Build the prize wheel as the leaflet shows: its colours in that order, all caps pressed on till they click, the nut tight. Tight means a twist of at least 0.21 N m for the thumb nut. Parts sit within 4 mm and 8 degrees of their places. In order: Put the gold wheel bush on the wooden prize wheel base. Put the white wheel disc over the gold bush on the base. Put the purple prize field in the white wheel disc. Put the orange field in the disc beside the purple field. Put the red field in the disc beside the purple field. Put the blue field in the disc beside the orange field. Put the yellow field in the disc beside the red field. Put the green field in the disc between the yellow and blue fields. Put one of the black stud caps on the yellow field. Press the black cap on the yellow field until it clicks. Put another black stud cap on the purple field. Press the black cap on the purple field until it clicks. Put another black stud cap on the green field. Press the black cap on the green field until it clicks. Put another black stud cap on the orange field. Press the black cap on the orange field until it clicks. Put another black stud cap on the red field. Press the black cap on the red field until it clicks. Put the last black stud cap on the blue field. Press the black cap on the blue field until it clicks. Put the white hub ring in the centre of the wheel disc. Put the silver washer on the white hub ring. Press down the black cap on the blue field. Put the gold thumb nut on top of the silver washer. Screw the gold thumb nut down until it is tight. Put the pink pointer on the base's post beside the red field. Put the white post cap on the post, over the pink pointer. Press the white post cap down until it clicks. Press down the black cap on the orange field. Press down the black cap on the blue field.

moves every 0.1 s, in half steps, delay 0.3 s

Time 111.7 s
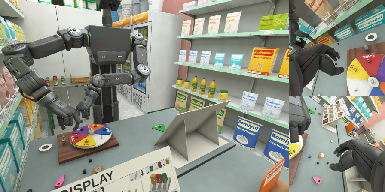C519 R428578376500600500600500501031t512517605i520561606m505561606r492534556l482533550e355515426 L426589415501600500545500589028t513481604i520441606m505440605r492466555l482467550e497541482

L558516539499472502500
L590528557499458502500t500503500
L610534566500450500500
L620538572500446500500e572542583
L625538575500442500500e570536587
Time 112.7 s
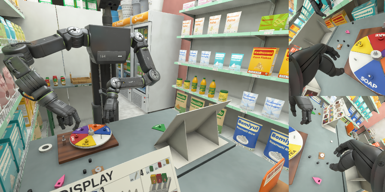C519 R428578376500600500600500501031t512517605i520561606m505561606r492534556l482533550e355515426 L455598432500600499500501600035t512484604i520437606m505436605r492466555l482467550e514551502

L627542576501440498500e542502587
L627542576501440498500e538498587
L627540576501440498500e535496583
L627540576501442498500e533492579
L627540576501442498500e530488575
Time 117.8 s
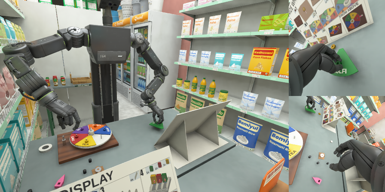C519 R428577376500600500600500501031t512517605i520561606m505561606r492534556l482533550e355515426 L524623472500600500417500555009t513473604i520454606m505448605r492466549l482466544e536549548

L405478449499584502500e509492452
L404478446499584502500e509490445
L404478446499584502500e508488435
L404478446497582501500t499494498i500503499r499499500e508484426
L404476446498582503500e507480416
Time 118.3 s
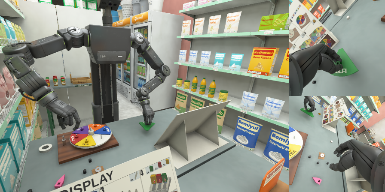C519 R428578376500600500600500501031t512517605i520561606m505561606r492534556l482533550e355515426 L505618461500600501459499591009t513473604i520454605m505448605r492465548l482465544e538548541

L406476447499582502500e503474407
L407476446499584502500e499466395
L405476445499584502500e494458383
L405476445499584502500e486446369
L404476446499584502500e476432359
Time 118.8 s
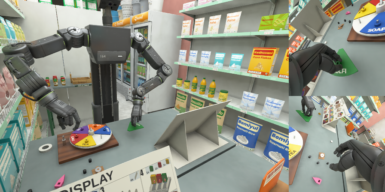C519 R428578376500600500600500501031t512517605i520561606m505561606r492534556l482533550e355515426 L488615451500600501510499599009t512472604i520454605m505448605r491465548l482465544e539545526

L406476447499582502500
L407476446499582502500m500504498
L405474440500580500500e416416358
L404472435498576499500e402458394
L406474438497576501500e394502431
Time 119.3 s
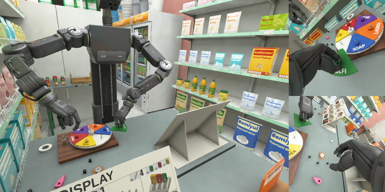C519 R428578376500600500600500501031t512517605i520561606m505561606r492534556l482533550e355515426 L466610439500600501568500573008t512472604i520455605m505448605r491464548l482465544e535535500

L414480452498576503500
L433500468498564503500
L453518482500546504500e411548494
L475522492e438540503
Le466524506
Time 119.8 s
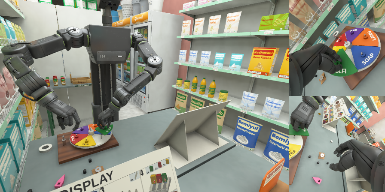C519 R428578376500600500600500501031t512517605i520561606m505561606r492534556l482533550e355515426 L448607426501600501596499527008t512472604i520455605m505448605r491464548l482465544e517527480

L498506503497504501500
hold
hold
hold
hold
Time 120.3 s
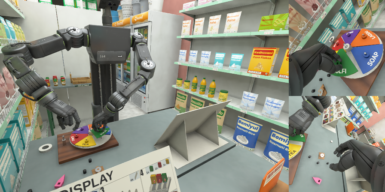C519 R428578376500600500600500501031t512517605i520561606m505561606r492534556l482533550e355515426 L443610425499600501599501512008t512472604i520455605m505448605r491464548l482465544e505534479

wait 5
L501496505
hold
hold
hold
L503508506507516504500t501495499i499501500m500505498
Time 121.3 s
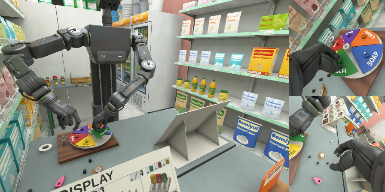C519 R428578376500600500600500501031t512517605i520561606m505561606r492534556l482533550e355515426 L443610425499600500599501512008t512472604i520455605m505448605r491464548l482465544e506534479

L503518511512530507500e438522499
L500522512512530507500
L498520511
L500518507
L501520505
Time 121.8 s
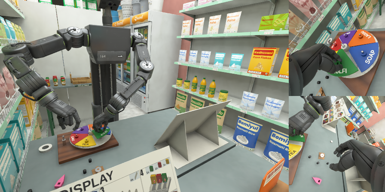C519 R428578376500600500600500501031t512517605i520561606m505561606r492534556l482533550e355515426 L444612425498600504600502503009t513473604i520454606m505448605r491464548l482465544e503535479

L502526504
L500534504
L500532504
L500522504
L500508504498502499500
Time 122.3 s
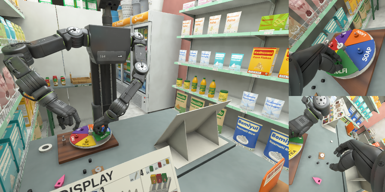C519 R428578376500600500600500501031t512517605i520561606m505561606r492534556l482533550e355515426 L443617426496600506600504497009t513473604i520454606m505449605r491464548l482465544e494538480

L501498505t499494498i500502499m500503498
L502496504498504499500
L502496504
hold
hold
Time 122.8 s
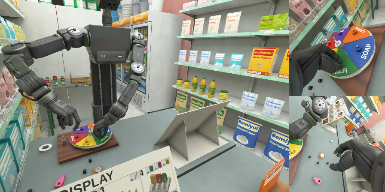C519 R428578376500600500600500501031t512517605i520561606m505561606r492534556l482533550e355515426 L443620426497600506600504497008t513472604i520455605m505449604r491464548l482465544e488539480

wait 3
R501496503 L500496504t498495499m500504499
Re501506498 Le513506498
Re498512499 Le529516498
Re497520498 Le540526498
Re494526499 L501496505e545530498
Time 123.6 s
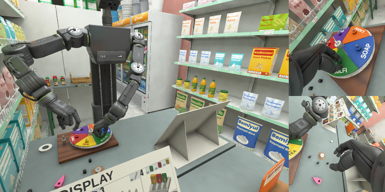C519 R428578376500600500600500501031t512517605i520561606m505561606r492534556l482533550e355515426 L443620426497600506600503495008t513472604i520454605m505448604r491464548l482465544e488538479

Re494530499 L501496505501500503500e543532497
Re494530499 Le540530495
Re497528498 L502498504e533528496
Re499524497 Le524522495
R500500504 L501500503500500500500
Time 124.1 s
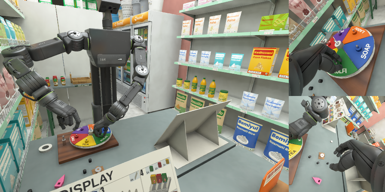C519 R428578376500600500600500501031t512517605i520561606m505561606r492534556l482533550e354518426 L443620426497600506600503495008t512472604i520455605m505448605r491464548l482465544e496543479

Lt500494498m500505498
L500498504
R501498503
hold
hold
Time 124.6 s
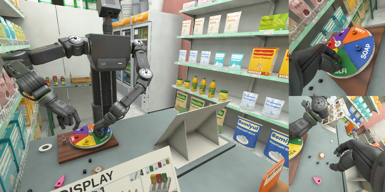C519 R428577376500600500600500501031t512517605i520561606m505561606r492534556l482533550e353522426 L443620426497600506600504496008t512472604i520455605m505448605r491464548l482465544e501547479

hold
L501504503
L502506501
L502502501
L501496503498504499500
L502496504498508499500
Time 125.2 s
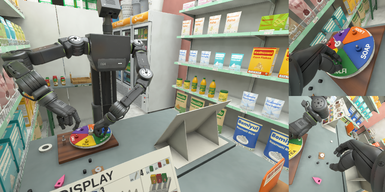C519 R428577376500600500600500501031t512517605i520561606m505561606r492534556l482533550e353522426 L443620426497600506600504496008t512472604i520455605m505448605r491464548l482465544e501547479

L502496504499510502500
L501498503499514502500
L500498504499514502500
L500502504500512500500
L501504503
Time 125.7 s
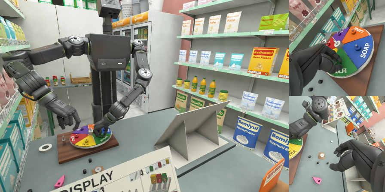C519 R428578376500600500600500501031t512517605i520561606m505561606r492534556l482533550e353522425 L443620426497600506600503492008t512472604i520455605m505448605r491464548l482465544e500547478

L501500503500502500500
L500494504500498500500
L501492503500492500500t501494499
L500494504500486500500
L502496504500480500500
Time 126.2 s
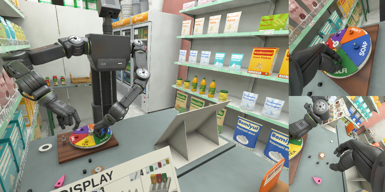C519 R428577376500600500600500501031t512517605i520561606m505561606r492534556l482533550e353522426 L443621426497600506599504486008t512472604i520455605m505448605r491464548l482465544e497547478

L502498504501478498500
L502498504501476498500
L500500504501476498500
L500502504
L501504503e499514509
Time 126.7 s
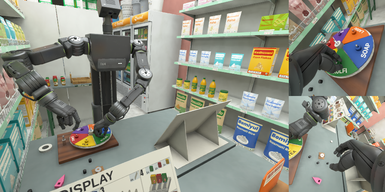C519 R428577376500600500600500501031t512517605i520561606m505561606r492534556l482533550e353522425 L443620426497600506600504495008t513472604i520455605m505448605r491464548l482465544e501547479

L501504503
hold
hold
hold
hold
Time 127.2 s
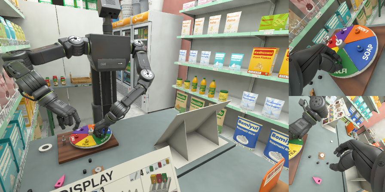C519 R428578376500600500600500501031t512517605i520561606m505561606r492534556l482533550e353523425 L443621426497600506600503506008t513472604i520455605m505448605r491464548l482465544e503549481

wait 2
R506524513500516500500 Lt500497499i500501500m500502499
R514552524500530500500 L501496503t500499500i500499500m500501500
R518578533500544500500 L501494503t500501500m500499500
R522588538500550500500 L502486504498498499500t500502500i500498500m500498500
R523594539500554500500 L506464506498494499500t500502500i500497500m500498500
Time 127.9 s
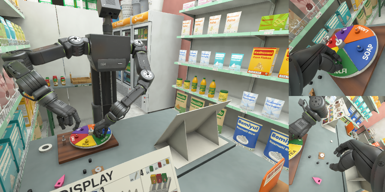C519 R428578376500600500600500499031t512517605i520561606m505561606r492534556l482533550e353523426 L443621426497600506600503506008t513472604i520455605m505448605r491464548l482465544e503549481

R524596542500554500500 L517446510498488499500t500503500i500497500m500497500
R526598543498554499500 L552448526500482500500t500508500i500488500m500492500r500501502l500500501
R528598544498554499500 L587462541500476500500i500488500m500492500r500502503l500501503e614480543
R528596544498556499500 L613476552500472500500m500495500r501502503
R527594541498556499500 L625484556500470500500m500499500r501502503l501502503
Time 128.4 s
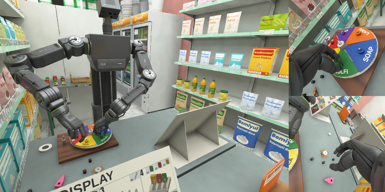C519 R432596383499600500594501466031t512517605i520561606m505561606r492534556l482533550e352528428 L444616426498600505600502508014t512475605i520451605m505445605r491464548l482465544e508548481

R522588538498552499500 L628488558501468498500r500500502l501501503
R519578532498546499500 L630490559499468497500r500500502
R512554523498532499500 L630490559499468497500e594472594
L630490559499468497500r500500502l500500501
R503510506497508501500 L628490558501470498500l500500501
